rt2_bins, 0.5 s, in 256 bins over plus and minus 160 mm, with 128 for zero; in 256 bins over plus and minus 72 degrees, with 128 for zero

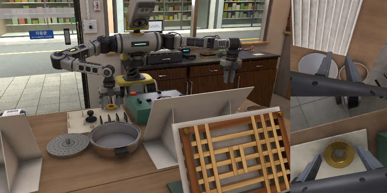R 303 -244 19, 0 0 -100, 1 100 0, 84. L 474 416 154, 1 0 -100, 1 100 0, 30. Base. Camera 1559 -443 564, -89 29 -36, 31 95 -1

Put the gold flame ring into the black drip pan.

0 128 128 128 128 128 128 87 128 128 128 128 128 128 185 128 128 128
